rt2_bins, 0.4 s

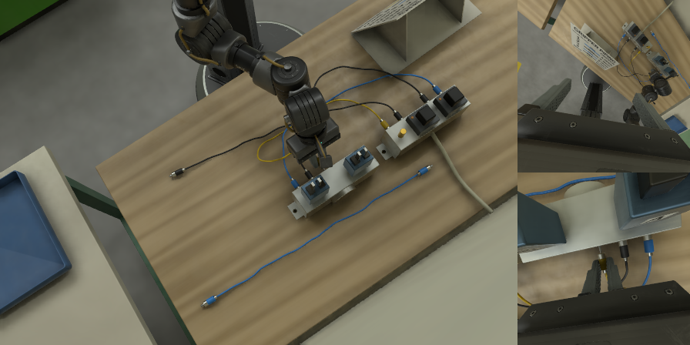R 429 -393 40, 23 -12 -97, -47 -88 0, 12. L 457 1 571, 0 0 -100, 0 -100 0, 110. Base. Camera 535 -691 1111, -19 18 -96, 87 48 -8

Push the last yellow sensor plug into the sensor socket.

0 131 126 128 128 128 128 255 128 128 128 128 128 128 0 128 128 128
